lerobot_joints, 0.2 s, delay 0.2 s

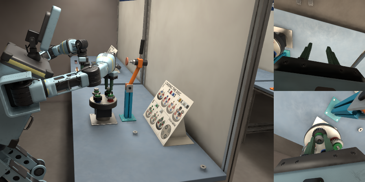R joints 127 -4 -85 57 -85 98 25, 568 52 211, 1 1 -100, 58 -81 0, 29. L joints 132 63 -81 112 -76 107 -137, 445 327 254, 0 -1 -100, 13 99 -1, 48. Torso joints 388. Base. Camera 119 -1413 719, 39 86 -32, 92 -39 6
{"right_j1.pos": 127.3, "right_j2.pos": -3.7, "right_j3.pos": -85.5, "right_j4.pos": 56.6, "right_j5.pos": -84.8, "right_j6.pos": 97.7, "right_j7.pos": 25.4, "right_grip.pos": 26, "left_j1.pos": 132.4, "left_j2.pos": 63.3, "left_j3.pos": -81.5, "left_j4.pos": 111.6, "left_j5.pos": -75.9, "left_j6.pos": 106.6, "left_j7.pos": -136.5, "left_grip.pos": 44, "t1.pos": 387.7, "forward.pos": 0.0, "left.pos": 0.0, "turn_left.pos": 0.0}

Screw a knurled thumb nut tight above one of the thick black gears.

{"right_j1.pos": 127.9, "right_j2.pos": -3.4, "right_j3.pos": -86.8, "right_j4.pos": 57.1, "right_j5.pos": -83.3, "right_j6.pos": 96.8, "right_j7.pos": 73.9, "right_grip.pos": 0, "left_j1.pos": 132.2, "left_j2.pos": 63.4, "left_j3.pos": -81.6, "left_j4.pos": 111.8, "left_j5.pos": -76.0, "left_j6.pos": 106.4, "left_j7.pos": -136.5, "left_grip.pos": 44, "t1.pos": 388.9, "forward.pos": 0.0, "left.pos": 0.0, "turn_left.pos": 0.0}
